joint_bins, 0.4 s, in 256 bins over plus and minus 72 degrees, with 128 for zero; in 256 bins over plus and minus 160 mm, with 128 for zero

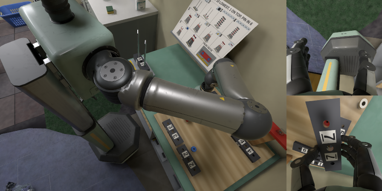R joints 98 64 -116 106 -70 -2 26, 463 -396 978, 1 2 -100, -24 97 2, 49, tips 0 -45 145, 23 22 147, 0 22 146, -23 23 147. L joints -1 24 -106 22 0 11 -89, -22 362 471, -17 -12 -98, 96 -25 -13, 126, tips 0 76 145, 23 -74 147, 0 -74 147, -23 -74 147. Torso joints 859. Base. Camera -36 -481 1701, 34 38 -86, 77 -64 2

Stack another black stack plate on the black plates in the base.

134 110 133 138 122 133 135 69 128 128 128 128 128 128 128 128 128 128 128 128 128 127 128 127 128 129 128 255 128 128 128 128 128 128 128 128 128 128 128 128 128 128 128 128
